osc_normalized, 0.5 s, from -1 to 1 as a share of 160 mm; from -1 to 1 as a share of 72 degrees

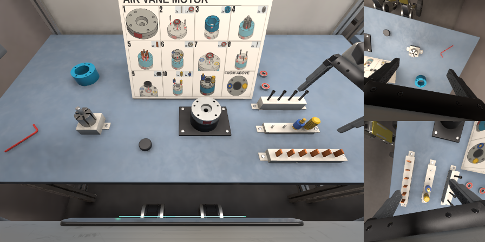R 337 -321 153, -1 21 -98, 91 41 8, 110. L 324 332 303, 0 0 -100, 0 100 0, 110. Base. Head 0 57. Camera 110 0 442, 54 0 -84, 0 -100 0

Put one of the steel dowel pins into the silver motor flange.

[0.083, 0.194, -0.133, -0.046, 0.042, -0.152, -1.00, 0.000, 0.000, 0.000, 0.000, 0.000, 0.000, -1.00, 0.000, 0.000, 0.000, 0.000, 0.000]
